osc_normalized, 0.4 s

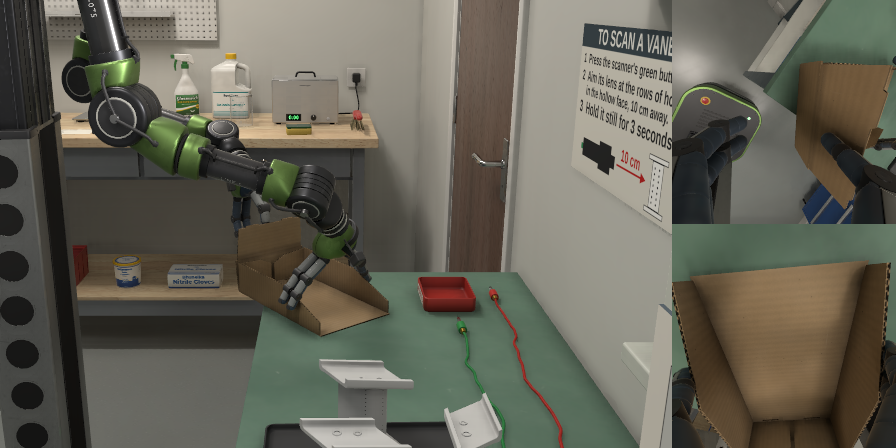R 482 -211 856, -10 17 -98, -84 -54 -1, 126, tips 0 -96 131, 12 96 133, -12 97 132. L 349 7 910, 17 -34 -92, 43 -82 38, 80, tips 0 50 146, 12 -48 147, -12 -48 147. Base. Camera 345 -1570 1397, 11 95 -28, 99 -11 0

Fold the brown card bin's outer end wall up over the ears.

[-0.002, -0.001, -0.005, 0.000, 0.000, 0.000, -1.00, 0.000, 0.000, 0.000, 0.000, 0.000, 0.000, 0.000, 0.000, 0.000, 0.129, -0.258, 0.000, -0.221, -0.132, 0.104, 0.00, 0.000, -0.047, -0.007, 0.000, 0.046, 0.000, 0.000, 0.046, 0.000, 0.000, 0.000, 0.000]
